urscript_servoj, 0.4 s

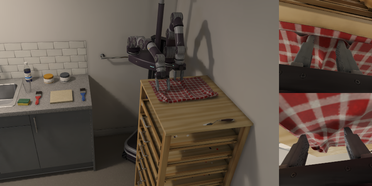R joints -52 69 -5 35 -7 41 10, 518 371 404, 45 45 -77, -71 71 0, 71. L joints 40 -4 16 127 -1 29 6, 289 385 395, 13 12 -98, -71 70 -1, 45. Torso joints 982. Camera 1979 1026 1334, -74 -43 -52, -53 85 5
servoj([-0.9080, 1.2109, -0.0855, 0.6128, -0.1149, 0.7168, 0.1804]) # right
rq_move(62) # right
servoj([0.6976, -0.0633, 0.2845, 2.2236, -0.0163, 0.5139, 0.1074]) # left
rq_move(133) # left
set_torso([0.982])

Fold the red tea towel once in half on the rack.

servoj([-0.9073, 1.1972, -0.0657, 0.6341, -0.1392, 0.6552, 0.2035]) # right
servoj([0.6986, -0.0616, 0.2864, 2.2238, -0.0127, 0.5087, 0.1036]) # left
